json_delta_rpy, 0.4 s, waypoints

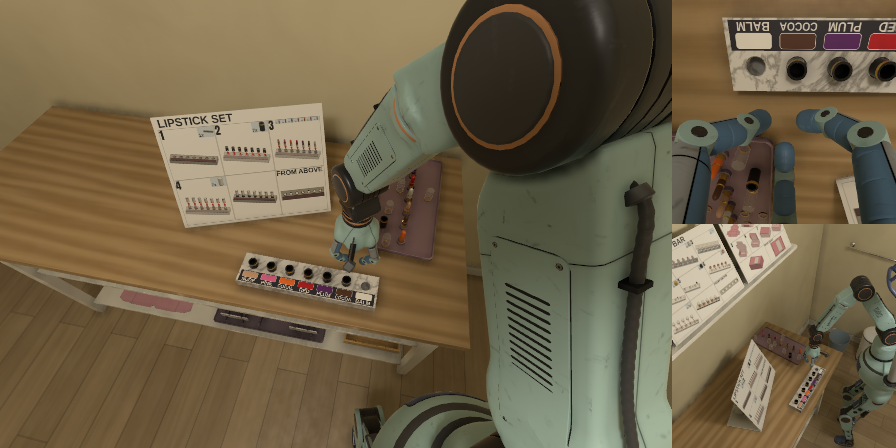R 380 145 114, -1 -2 -100, 70 72 -2, 25, tips 0 -21 147, 18 10 146, -18 11 146. Base. Head -3 56. Camera 40 207 746, 56 -3 -83, -5 -100 0

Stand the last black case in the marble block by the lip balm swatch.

{"arm": {"position": {"x": 131.3, "y": -85.0, "z": -0.1}, "rotation": {"roll": 1.3, "pitch": -0.5, "yaw": 12.6}, "thumb": {"thumb_x": 0.0, "thumb_y": -0.1, "thumb_z": 0.0}, "index": {"index_x": 0.1, "index_y": 0.0, "index_z": 0.0}, "middle": {"middle_x": 0.5, "middle_y": -0.1, "middle_z": 0.0}}, "base": {"forward": 0.0, "left": -0.1, "turn_left": 0.0}}
